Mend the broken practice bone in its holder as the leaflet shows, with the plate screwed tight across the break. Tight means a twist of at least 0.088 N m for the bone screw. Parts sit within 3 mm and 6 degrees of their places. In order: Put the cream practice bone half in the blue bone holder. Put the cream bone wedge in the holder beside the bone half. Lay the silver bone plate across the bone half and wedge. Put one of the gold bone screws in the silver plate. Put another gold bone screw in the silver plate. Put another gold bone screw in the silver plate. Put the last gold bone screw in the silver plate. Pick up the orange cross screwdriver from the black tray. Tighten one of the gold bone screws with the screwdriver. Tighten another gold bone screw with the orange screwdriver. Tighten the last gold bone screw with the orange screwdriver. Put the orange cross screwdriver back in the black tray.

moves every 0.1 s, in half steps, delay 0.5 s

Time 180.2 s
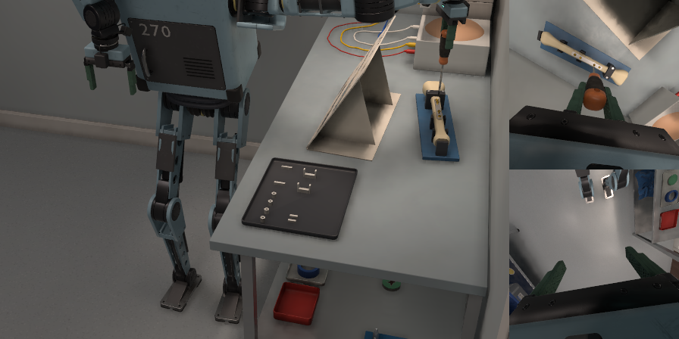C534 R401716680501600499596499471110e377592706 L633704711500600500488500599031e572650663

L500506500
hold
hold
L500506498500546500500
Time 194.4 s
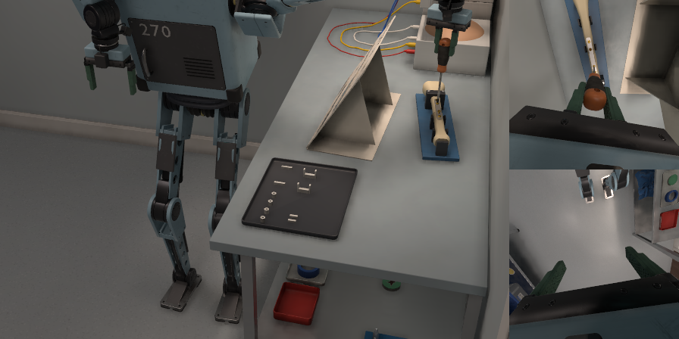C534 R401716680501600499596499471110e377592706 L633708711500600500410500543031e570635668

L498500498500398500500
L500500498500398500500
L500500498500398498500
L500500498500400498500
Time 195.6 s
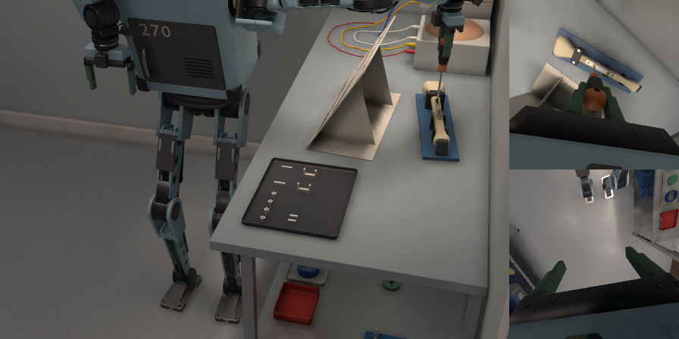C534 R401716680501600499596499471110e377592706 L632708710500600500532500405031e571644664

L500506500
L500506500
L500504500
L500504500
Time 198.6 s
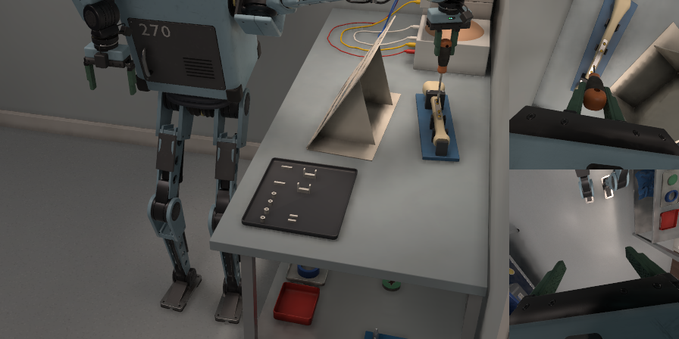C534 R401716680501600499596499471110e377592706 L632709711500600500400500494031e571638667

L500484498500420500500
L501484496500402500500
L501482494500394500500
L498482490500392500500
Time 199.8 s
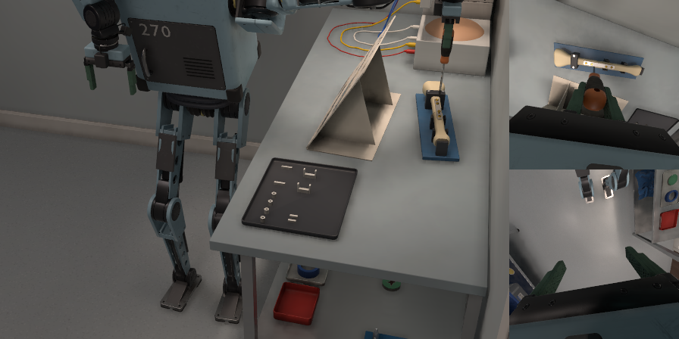C534 R401716680501600499596499471110e377592706 L632700708500600500500500400031e569641663

L499500484500392500500
L499500486500392498500
L500500488500392498500
L498500488500392500500
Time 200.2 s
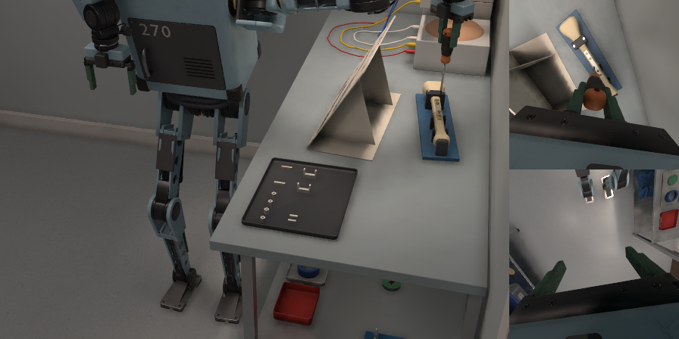C534 R401716680501600499596499471110e377592706 L632698703500600500573500432031e567643660

L498502490500392500500
L500502492500392498500
L499502494498392498500
L499502494498396500500
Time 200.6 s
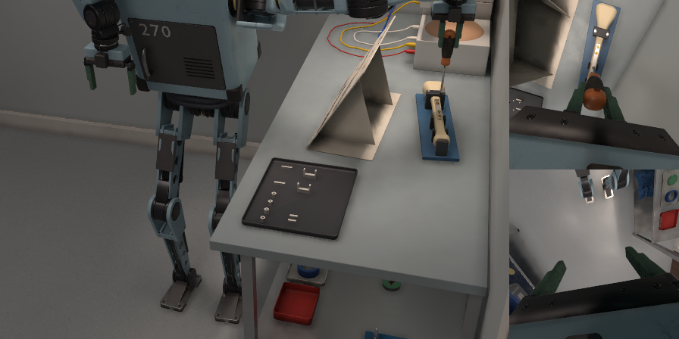C534 R401716680501600499596499471110e377592706 L631698700500600500600500508031e566646658

L499502496500412500500
L500502498500432500500
L500500498500462500500
hold
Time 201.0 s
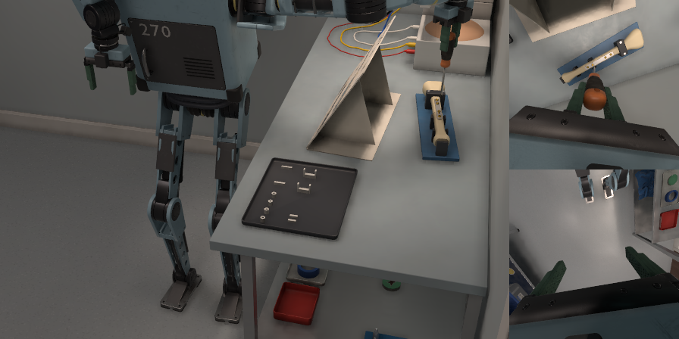C534 R401716680501600499596499471110e377592706 L631698698500600500561499579031e565648656

hold
L500514500500498500500
L500526502
L500530502500498500500
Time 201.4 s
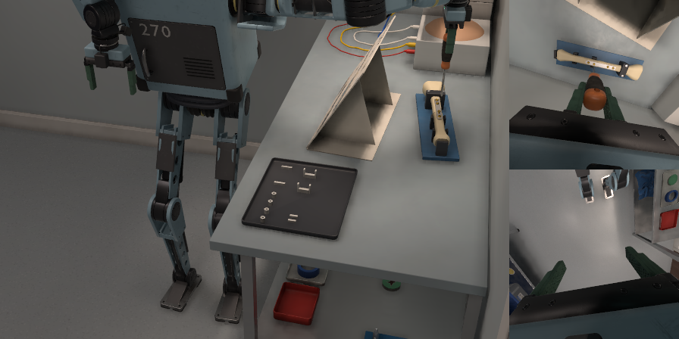C534 R401716680501600499596499471110e377592706 L631699697500600500505500600031e565649656

L500530500500496500500
L500526500
L500518500
L500510500
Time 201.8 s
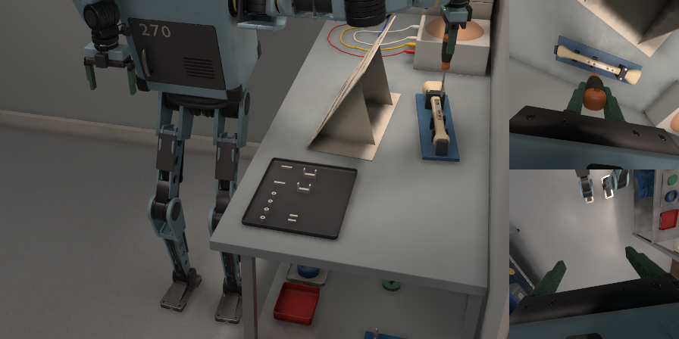C534 R401716680501600499596499471110e377592706 L631701697500600500503500600031e565650656

L500506500
L500506500
hold
hold
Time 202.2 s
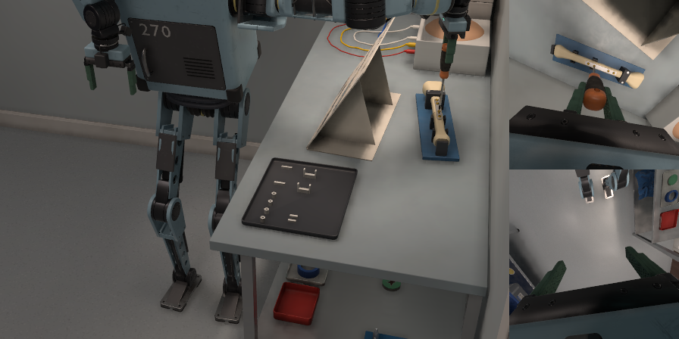C534 R401716680501600499596499471110e377592706 L631707697500600500501500600031e565651656

L502506498500546500500
L502506498500592500500
L500504498500608500500
L500504498500610500500
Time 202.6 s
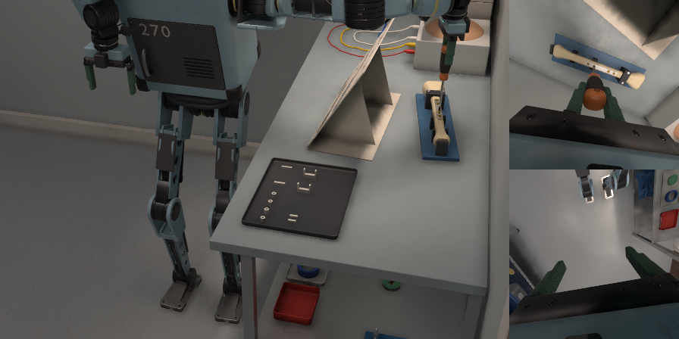C534 R401716680501600499596499471110e377592706 L631708697500600500501500600031e565651656

L499504496500610502500
L500504498500610502500
L500504498498608500500
L498504498498608500500
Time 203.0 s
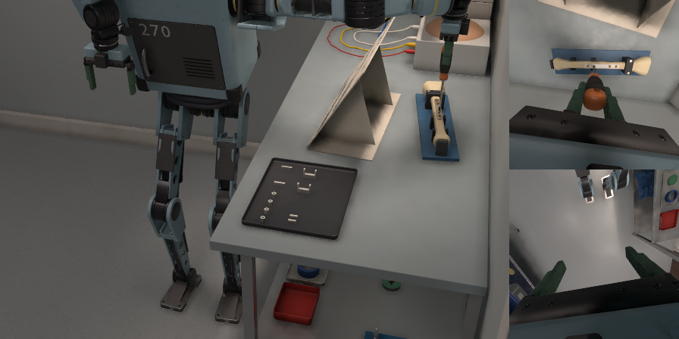C534 R401716681501600499596499471110e377592706 L631708697500600500553500585031e565650656

L498504498500610502500
L498504498500612502500
L498504498498610502500
L498504500498610502500
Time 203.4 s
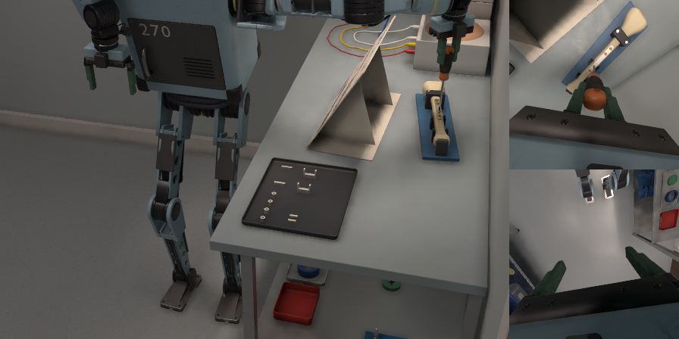C534 R401716680501600499596499471110e377592706 L631708697500600500598500519031e565647656

L498504500498608502500
L498504500498608502500
L498504500500610502500
L498504502500610502500
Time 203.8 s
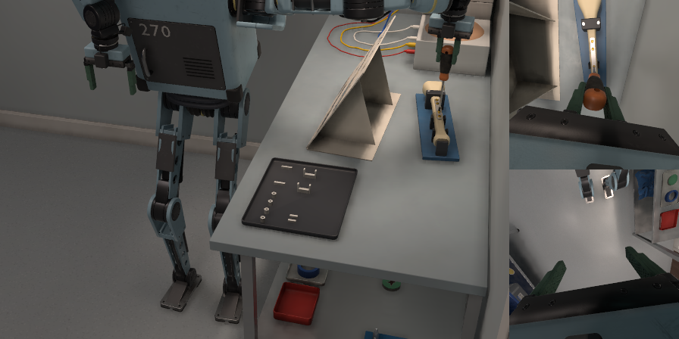C534 R401716680501600499596499471110e377592706 L630708696500600500580500440031e564645656

L498504502498610502500
L498504502498608502500
L500504502500608502500e499490504
L500504502500608502500
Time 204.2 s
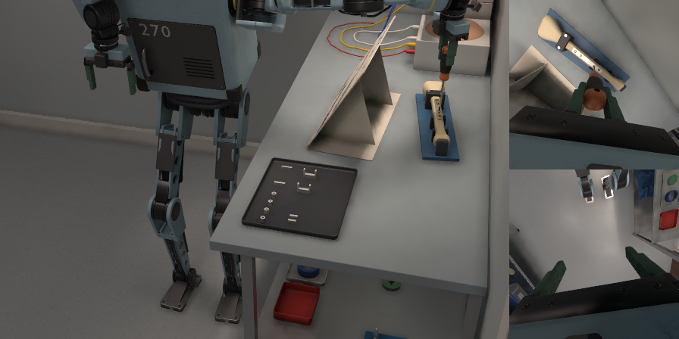C534 R401716681501600499596499471110e377592706 L630708697500600501510500400031e564642657

L500504502500608502500
L502504502500610502500
L502504502500610502500
L502504502500610502500
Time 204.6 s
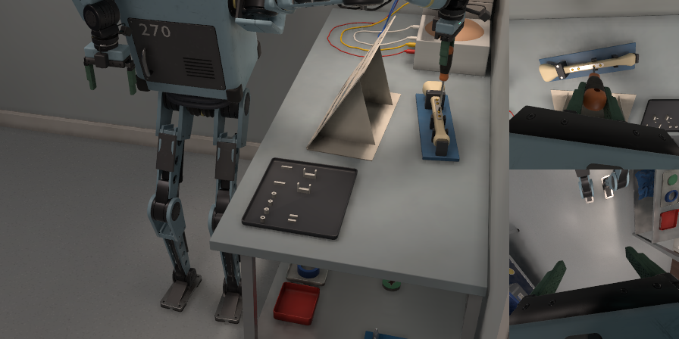C534 R401716681501600499596499471110e377592706 L630708697501600500433500426031e564638658

L502504502500608502500
L502502502500600500500
L500498502500564500500
L500492502500516500500
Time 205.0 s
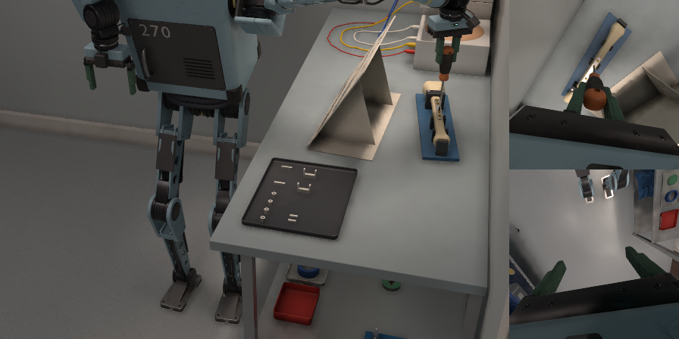C534 R401716681501600499596499471110e377592706 L630708697500600500400500499031e564635661

L500490500500456500500
L498494500502410500500
L498500500500392500500
L498502498500390498500
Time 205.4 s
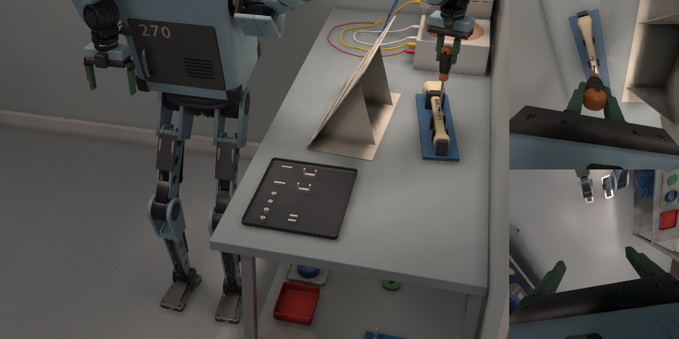C534 R401716681501600499596499471110e377592706 L631708697500600500422500562031e565631663

L498500498500390498500
L498498498500388500500
L498500498500388500500
L500500498500388498500
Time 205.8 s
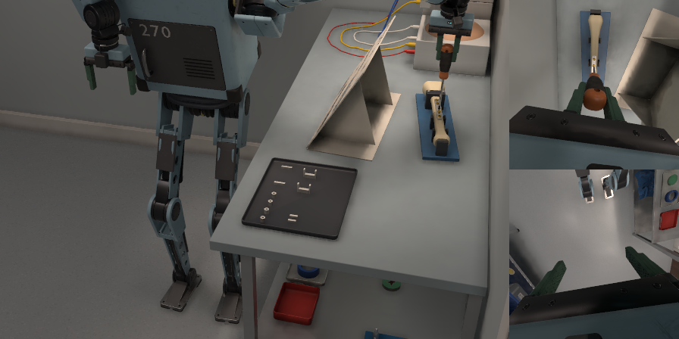C534 R401716680501600499596499471110e377592706 L630707697500600500401500512031e564634661

L500500498500388498500
L500500498500388500500
L500500498500390500500
L502500498500390498500
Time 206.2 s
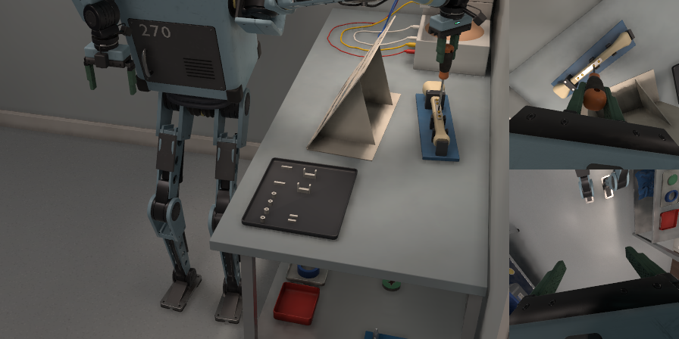C534 R401716680501600499596499471110e377592706 L630707697500600500426500433031e564638659

L502500498500388498500
L502500498500388500500
L502500500500390500500
L502500500500388500500
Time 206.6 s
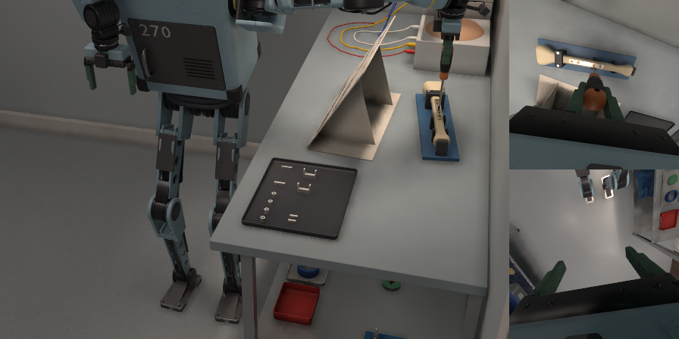C534 R401716680501600499596499471110e377592706 L630707697500600500502500400031e564642657

L502500500500388498500
L500498500500390498500
L500498500500388500500
L502500500500388500500
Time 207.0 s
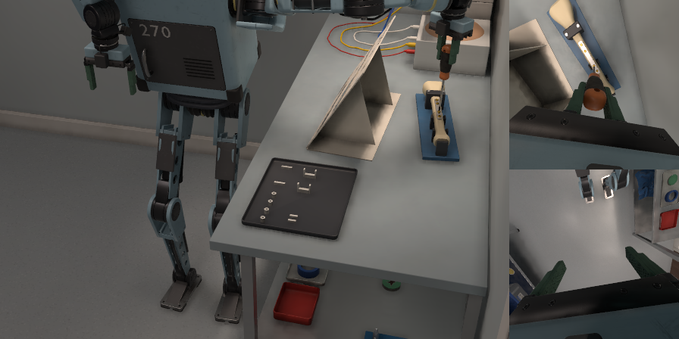C534 R401716680501600499596499471110e377592706 L630707696500600500577500436031e564645656

L502500502500390500500
L500500502500396500500
L500502502500436498500
L502504500500478498500
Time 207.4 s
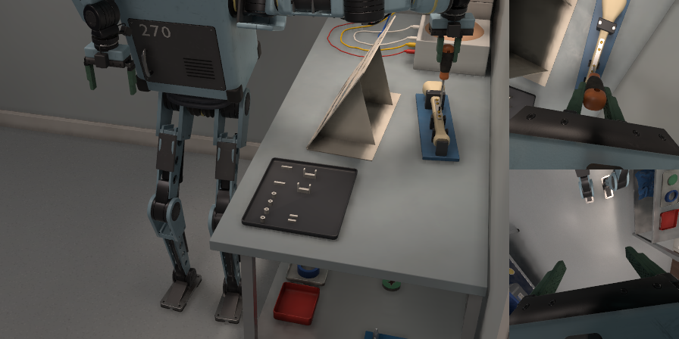C534 R401716680501600499596499471110e377592706 L631707696500600500599500517031e565648656

L500506500
L500508500
hold
hold
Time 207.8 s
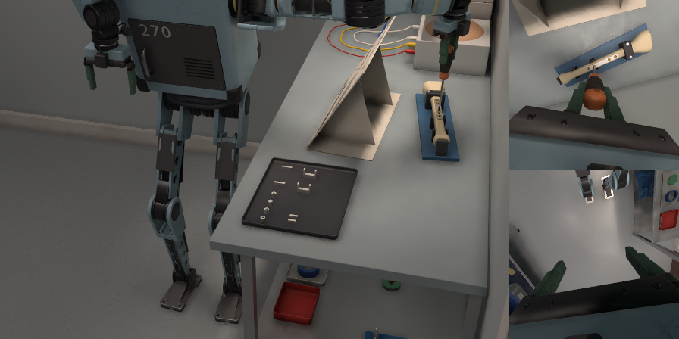C534 R401716680501600499596499471110e377592706 L631707697500600500565500576031e565650656

L500504500498548500500
L500504498498594500500
L500504498500610500500
L500504498500614502500
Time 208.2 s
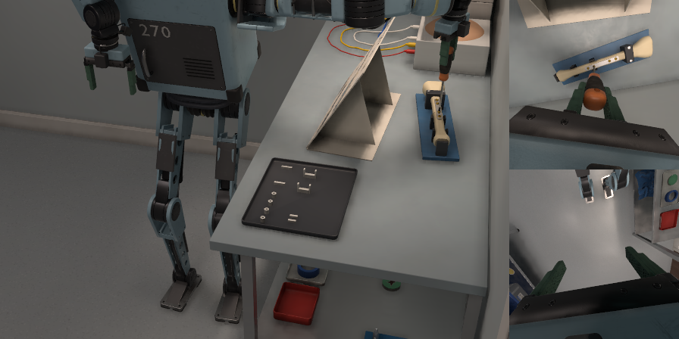C534 R401716681501600499596499471110e377592706 L631708697500600500564500577031e565650656

L498504498500614502500
L498504498498614500500
L498504500498614502500
L498504500500612502500
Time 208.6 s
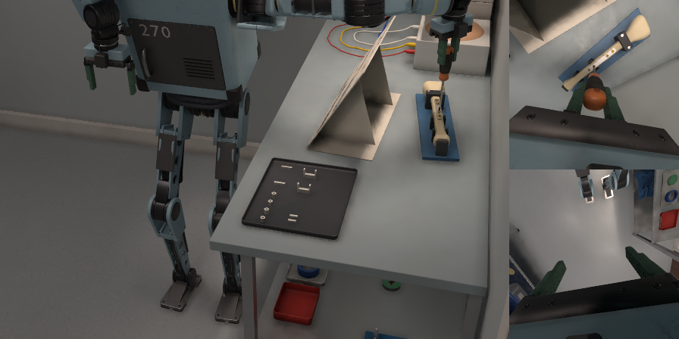C534 R401716681501600499596499471110e377592706 L631708697500600500595500532031e565649656

L498504500500612502500
L498504500500612502500
L498504502498614502500
L498504502498614502500
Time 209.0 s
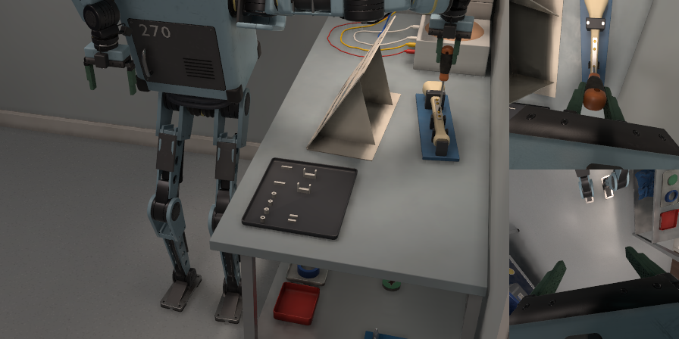C534 R401716681501600499596499471110e377592706 L631708697500600500586500448031e565646656

L498504502500612502500
L498504502500614502500
L499504504500612502500
L501504504500612502500
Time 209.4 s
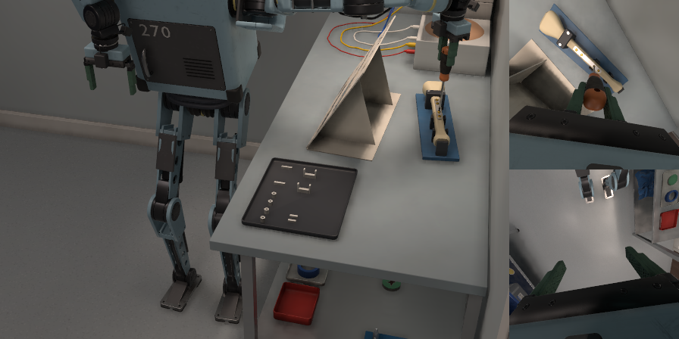C534 R401716680501600499596499471110e377592706 L630708697500600500517500401031e564643657

L501504504500614502500
L500504502500614502500
L502504502500614502500
L502504502500614502500
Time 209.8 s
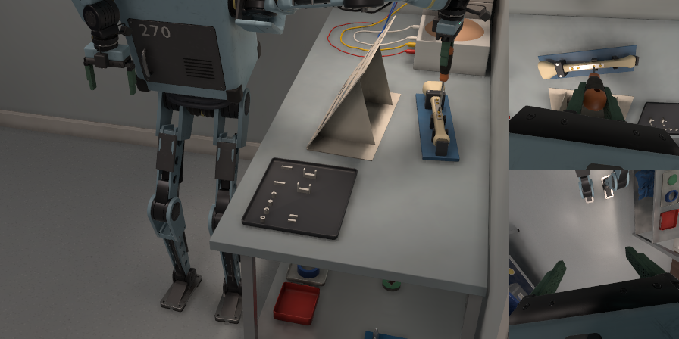C534 R401716680501600499596499471110e377592706 L630708697500600500437500422031e564639658

L502504502500614500500e502486510
L502502502500606500500
L502498502502566500500
L500492502502516500500
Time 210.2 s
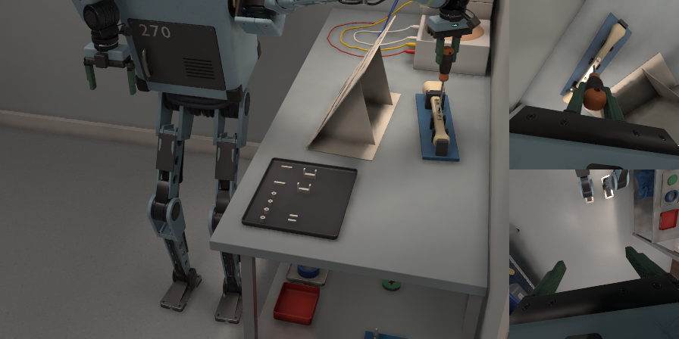C534 R401716680501600499596499471110e377592706 L630708697500600500400500497031e565635661

L500492502502456500500
L498494500500410500500
L498498498500392498500
L498500498500388498500
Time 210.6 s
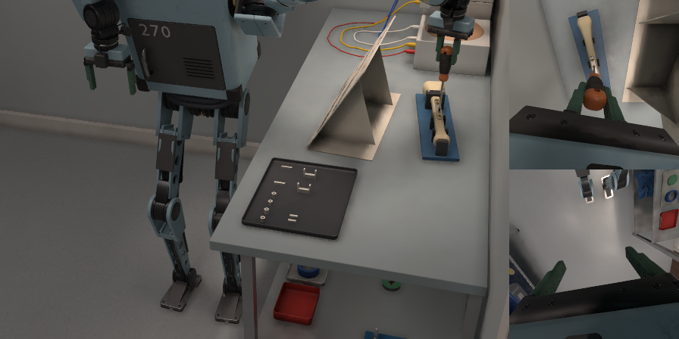C534 R401716680501600499596499471110e377592706 L631708697500600500422500563031e565632663

L498500498500388500500
L498500498500390500500
L498500498500390498500
L498500498500388498500
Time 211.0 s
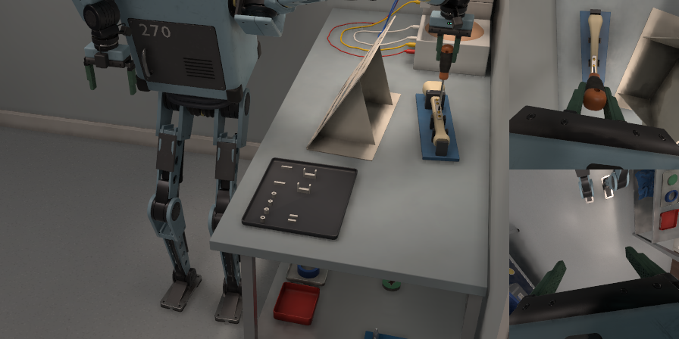C534 R401716680501600499596499471110e377592706 L631707698500600500401500512031e564635661

L500500498500388500500
L500500498500388500500
L502500498500390498500
L502500498500388498500
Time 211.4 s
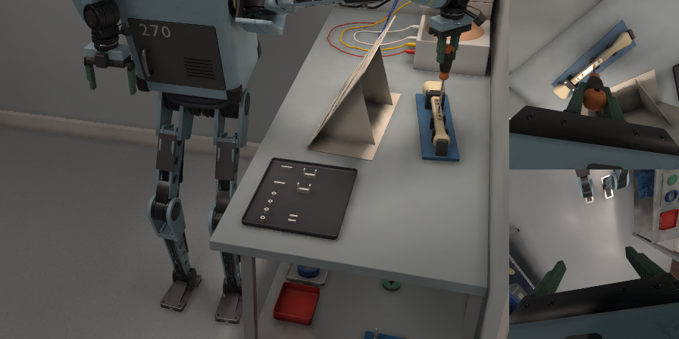C534 R401716680501600499596499471110e377592706 L630707697500600500426500433031e564639658

L500500498500388500500
L500500498500388500500
L502500500500390500500
L502500500500390498500
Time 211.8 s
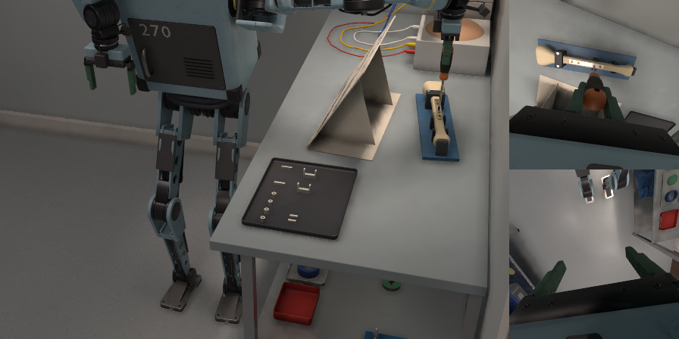C534 R401716680501600499596499471110e377592706 L630707697500600500502500400031e564642657

L502500500500390498500
L502498500500390500500
L502498500500388500500
L502500502500388498500
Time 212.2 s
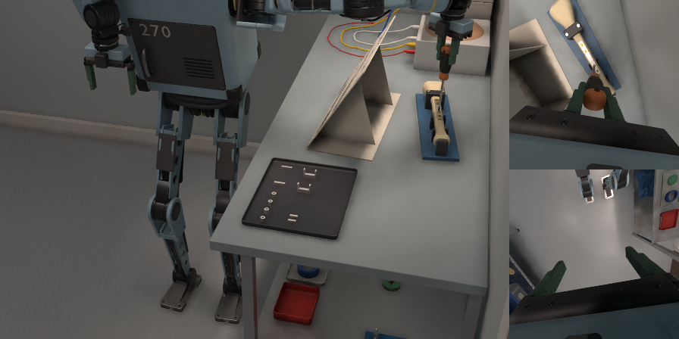C534 R401716680501600499596499471110e377592706 L630707696500600500577500436031e564646656

L502500502500388498500
L500500502500396500500
L500502500498436500500
L500506500
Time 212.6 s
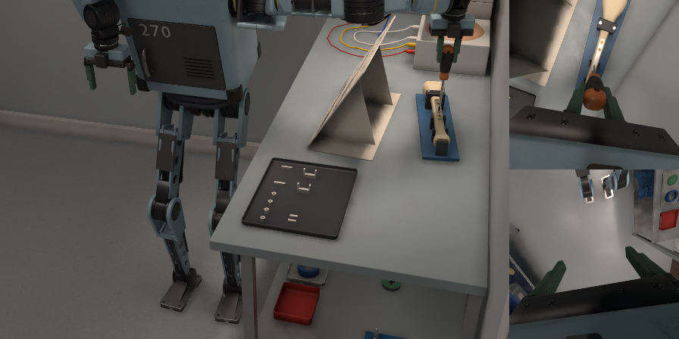C534 R401716680501600499596499471110e377592706 L631707696500600500599500516031e565648656

L500508502500496500500
L500508500
hold
hold
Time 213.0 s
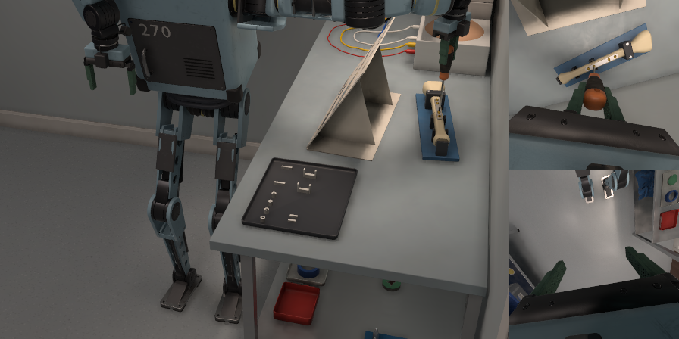C534 R401716680501600499596499471110e377592706 L631708697500600500565500576031e565650656

hold
L500504498500548500500
L500504498500596500500
L500504498500612502500
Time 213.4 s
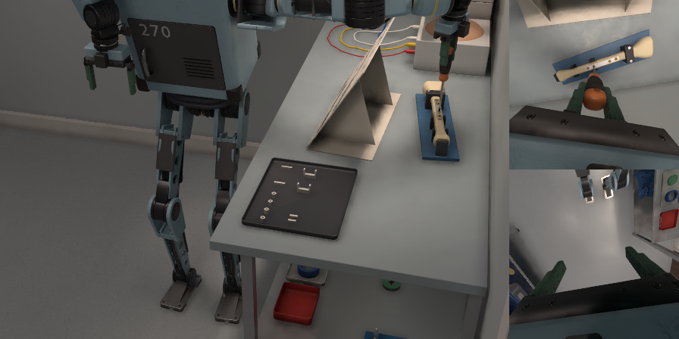C534 R401716680501600499596499471110e377592706 L631708697500600500564500577031e565650656

L500504498500612502500
L498504500498614502500
L498504500498614502500
L496504501500614500500
L496504501500614500500
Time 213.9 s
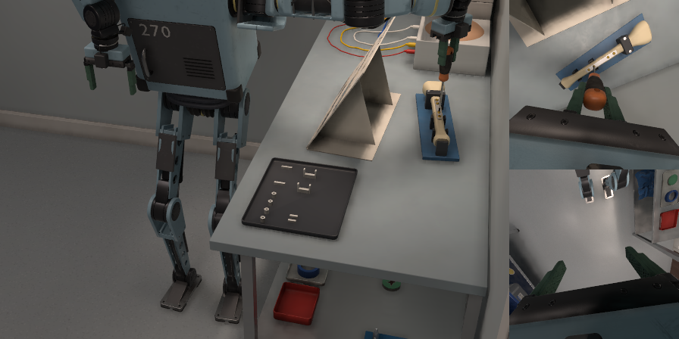C534 R401716680501600499596499471110e377592706 L631708697500600500591500541031e565649656

L498504500500612502500
L498504500500614502500
L498504502500614502500
L498504502500614502500
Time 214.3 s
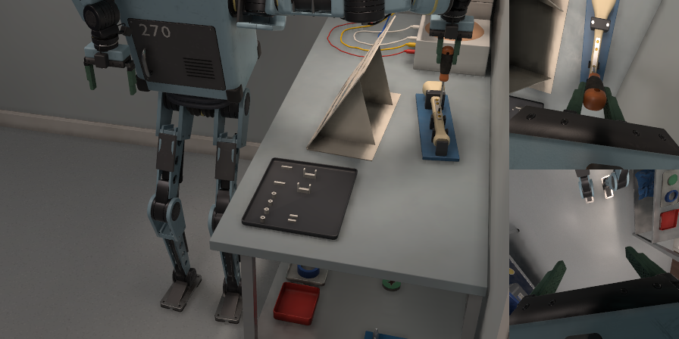C534 R401716681501600499596499471110e377592706 L631708697500600500591500458031e564646656

L498504502500614502500
L500504502500614502500
L501504504500614502500
L501504504500612502500
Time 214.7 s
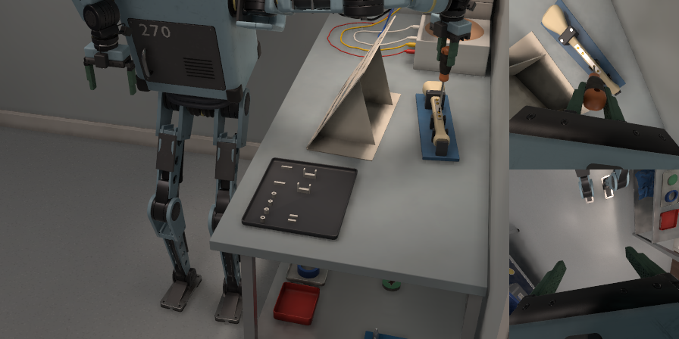C534 R401716680501600499596499471110e377592706 L630709697501600500528500404031e564643657

L500504502500614502500
L500504502502614502500
L502504502502612502500
L503504504500612502500
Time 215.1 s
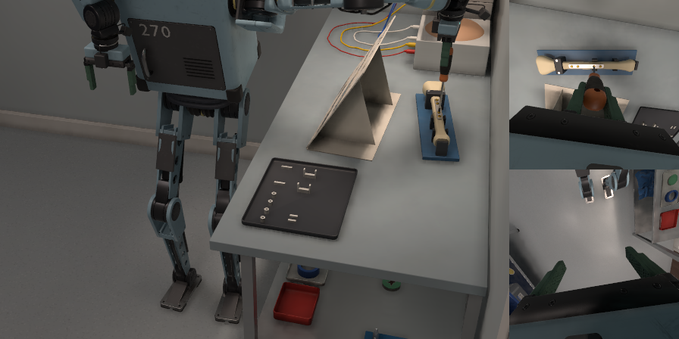C534 R401716680501600499596499471110e377592706 L630709697501600500445500416031e564640658

L503504504500614502500
L502502502500606502500e502488510
L502498502502568500500
L500492500502516500500
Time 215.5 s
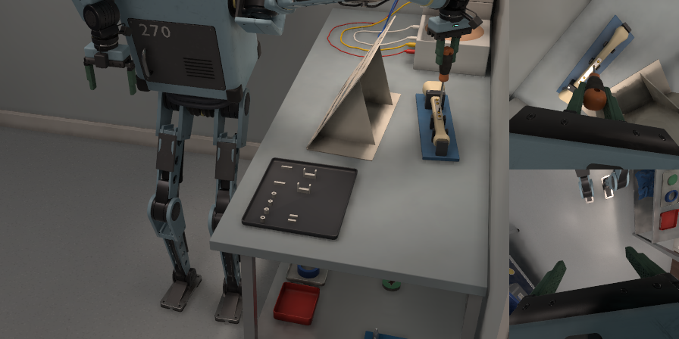C534 R401716680501600499596499471110e377592706 L630709697500600500401500486031e564636660

L498490500502460500500
L498494500502418498500
L498500500500400498500
L498502500498398500500
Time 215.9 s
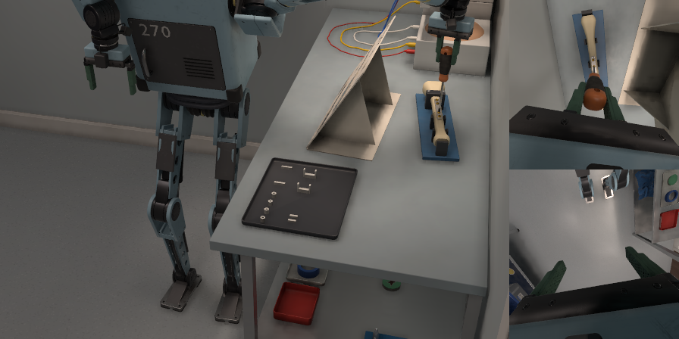C534 R401716681501600499596499471110e377592706 L631709697500600499420500561031e565633663

L498500500500400500500
L498500498500398500500
L500500498500398498500
L500500498500398498500
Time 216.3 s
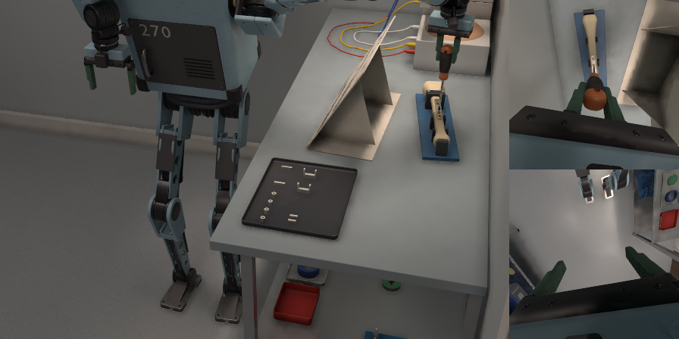C534 R401716681501600499596499471110e377592706 L630707698500600501403500526031e564635660

L500500498500398500500
L500500498500398500500
L500498498500398498500
L500498498500398498500
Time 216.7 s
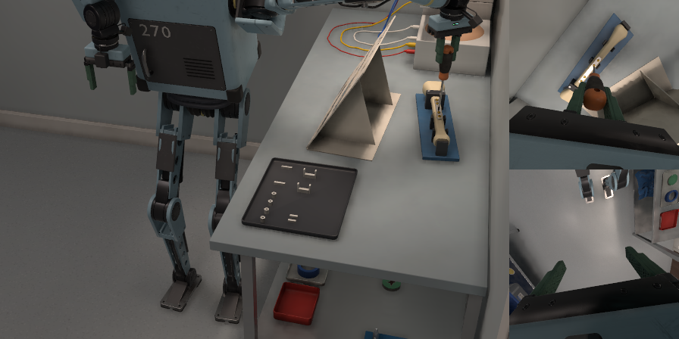C534 R401716680501600499596499471110e377592706 L630708697500600500413500451031e564639659

L500500498500398500500
L500500498500398500500
L502500498500398500500
L502500498500406500500
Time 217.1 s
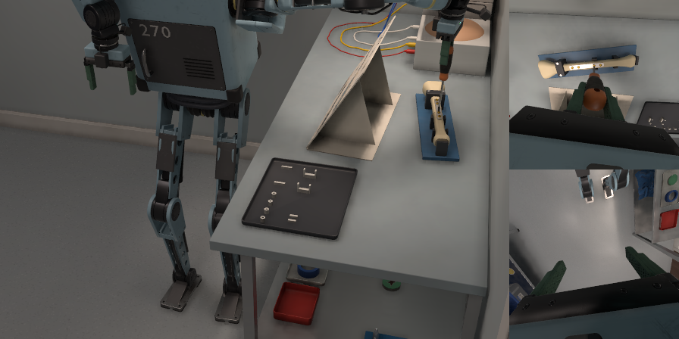C534 R401716680501600499596499471110e377592706 L630708697500600500473500404031e564642657

L502502500500442500500
L500504500500480500500
L500506500
L498508500500500500500
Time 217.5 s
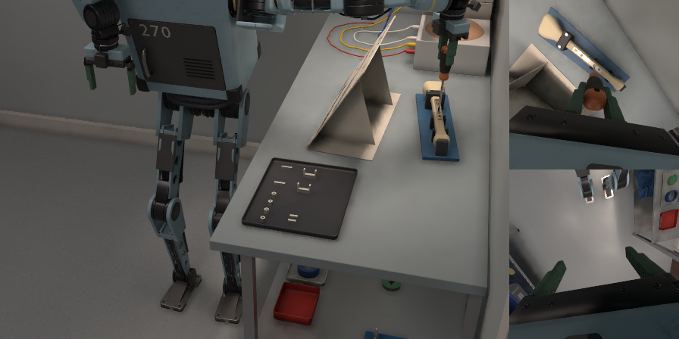C534 R401716680501600499596499471110e377592706 L630708697500600500549500413031e564645656

hold
hold
hold
L500504500500546502500
